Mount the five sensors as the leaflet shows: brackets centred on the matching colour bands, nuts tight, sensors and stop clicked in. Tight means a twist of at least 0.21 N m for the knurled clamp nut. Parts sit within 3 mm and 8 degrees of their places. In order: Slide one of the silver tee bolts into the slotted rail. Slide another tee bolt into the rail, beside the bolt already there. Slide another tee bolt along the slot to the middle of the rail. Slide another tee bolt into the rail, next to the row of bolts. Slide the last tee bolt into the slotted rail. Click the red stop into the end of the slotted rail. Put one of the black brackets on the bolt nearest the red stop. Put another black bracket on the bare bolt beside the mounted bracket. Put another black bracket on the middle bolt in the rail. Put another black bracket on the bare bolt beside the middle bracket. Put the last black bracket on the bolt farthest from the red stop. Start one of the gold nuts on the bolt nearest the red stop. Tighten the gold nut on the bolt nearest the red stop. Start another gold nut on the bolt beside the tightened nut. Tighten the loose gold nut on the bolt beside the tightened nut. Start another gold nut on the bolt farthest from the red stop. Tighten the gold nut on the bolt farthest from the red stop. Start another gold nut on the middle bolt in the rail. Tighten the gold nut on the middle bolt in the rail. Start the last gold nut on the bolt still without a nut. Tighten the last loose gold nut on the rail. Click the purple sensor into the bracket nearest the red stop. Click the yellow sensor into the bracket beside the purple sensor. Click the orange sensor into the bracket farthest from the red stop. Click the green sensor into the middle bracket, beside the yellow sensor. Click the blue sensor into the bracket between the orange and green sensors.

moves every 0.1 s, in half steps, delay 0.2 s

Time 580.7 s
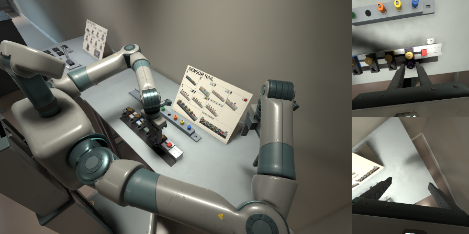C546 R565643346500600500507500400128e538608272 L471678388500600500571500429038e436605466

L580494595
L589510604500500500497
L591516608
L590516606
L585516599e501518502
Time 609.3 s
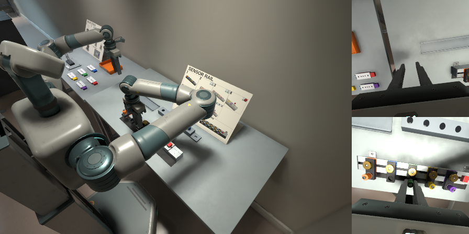C546 R443683413500600499570500429020e521617381 L393665520500600500570500429038e313612496

R499512498
R499514498
R499498498
hold
hold
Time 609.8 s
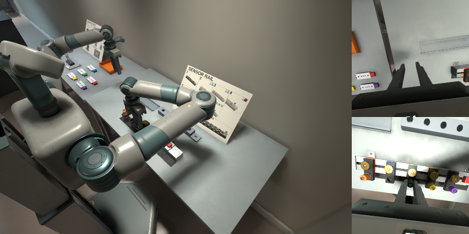C546 R443685413500600500570500429020e521619381 L393665520500600500570500429038e313612496

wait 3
R499496498
hold
hold
R499496498502500499518
hold
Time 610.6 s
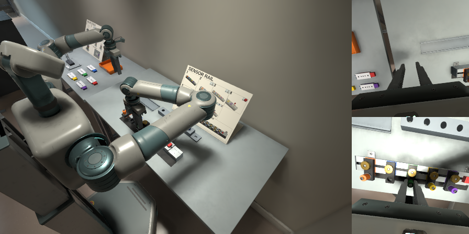C546 R443685413500600500570500429020e521618381 L394665520500600500570500429038e313612496

hold
hold
R501488497
R500470496
R516450497
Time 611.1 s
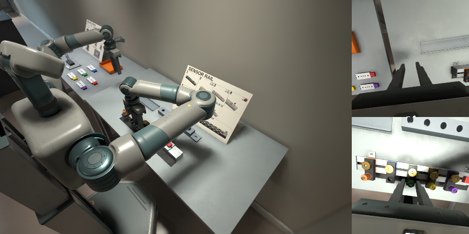C546 R443684413500600500570500429038e521618381 L393665520500600500570500429038e313612496

R547438497500500500505
R586450499
R620474501501500502497
R640498500
R648508500500500500500
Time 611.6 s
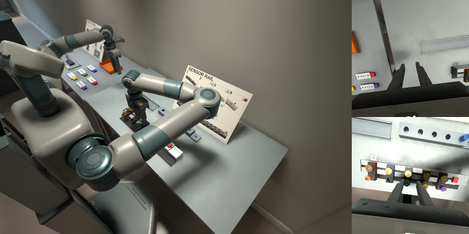C546 R453674413500600500570500429042e529612370 L393665520500600500570500429038e313612496

R648510500
R648510500e541510403
R649512502
R652512503
R640512502
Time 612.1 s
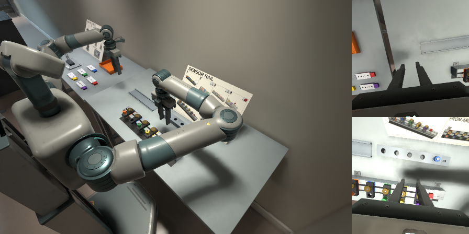C546 R486676414499600500570501429040e541616346 L393665520500600500570500429038e313612496

R620514501
R584516500
R544516499
R515512499
hold
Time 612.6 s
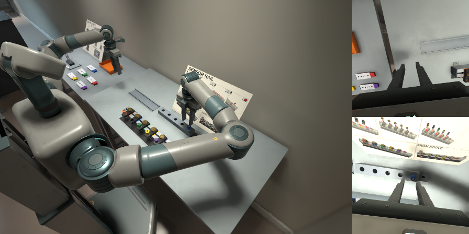C546 R513679415499600500570501429040e544619335 L394665520500600500570500429038e313612496

R499502498
hold
hold
hold
R497512495 Le505490502
R497526493
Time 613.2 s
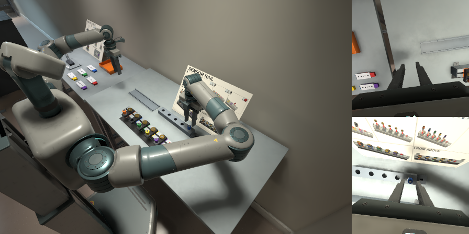C546 R514681415500600500570500429040e544620335 L393665520500600500570500429038e313612496

R497544493
R497552495
R498544496
R499528498
R499512498
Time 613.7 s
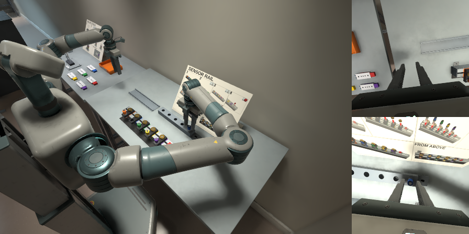C546 R513690414500600500570500429040e544624335 L393665520500600500570500429038e313611496

hold
hold
R501498497500500500460
hold
hold
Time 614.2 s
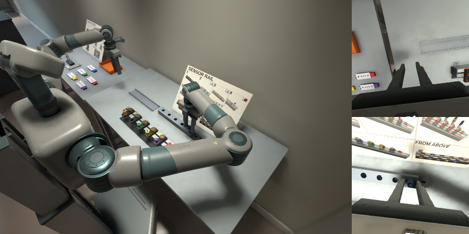C546 R513692414500600500570500429039e544625335 L393665520500600500570500429038e313611496

hold
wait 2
R498478496
R498456496
R496420497
R486400498
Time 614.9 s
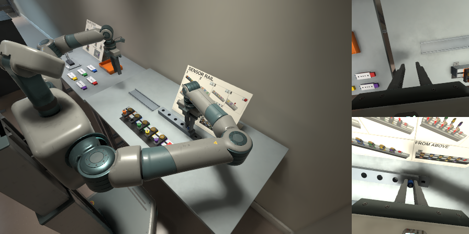C546 R513688414500600500570500429020e544624335 L394665520500600500570500429038e313611496

R447404505e490442536
R401430511
R366456517
R354472518
R349478518
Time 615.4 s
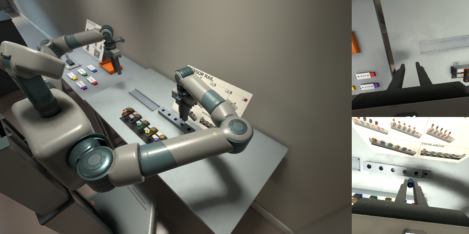C546 R499671416501600500570500429020e541613344 L393665520500600500570500429038e313612496

R348482519
R347480517
R346480515
R347480517e423472614
R348482516e414472612
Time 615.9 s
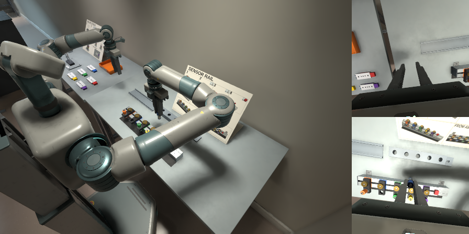C546 R464667421501600500570500429020e530608368 L393665520500600500570500429038e313611496

R354488518e408476605
R364502516
R400530512
R441552506
R476552500
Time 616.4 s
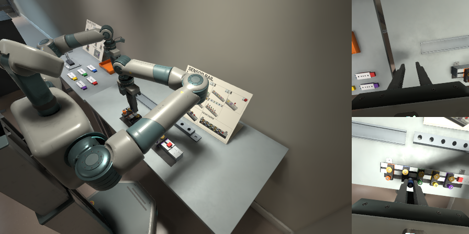C546 R433666425501600500570499429020e510604391 L393665520500600500570500429038e313611496

R494536496
R501516497
hold
hold
hold
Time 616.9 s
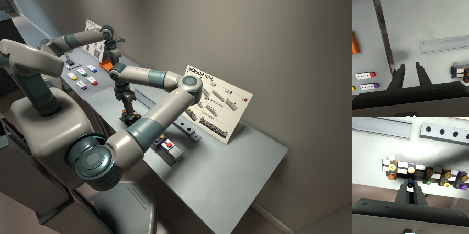C546 R430674426500600500570500429020e508609393 L394665520500600500570500429038e313611496

hold
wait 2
R499500498
R499506498
R499510498
R500512500
